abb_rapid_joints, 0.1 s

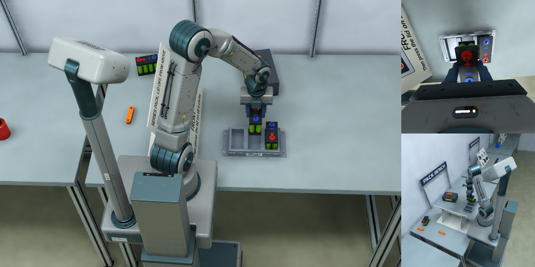R joints 20 19 -23 126 12 37 -54, 358 -254 181, 0 0 -100, 3 -100 0, 44. Torso joints 614. Base. Camera -894 -258 1660, 61 10 -79, 10 -99 -5
MoveAbsJ [20.1,19.4,-23.3,125.6,12.3,37.1,-54.0], vmax, fine, tool0;
g_MoveTo 43.7;
Set_torso [613.9];
Set_base [0.0,0.0,0.0];

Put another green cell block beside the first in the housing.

MoveAbsJ [22.9,24.9,-20.1,127.3,16.4,30.3,-57.4], vmax, fine, tool0;
g_MoveTo 29.7;
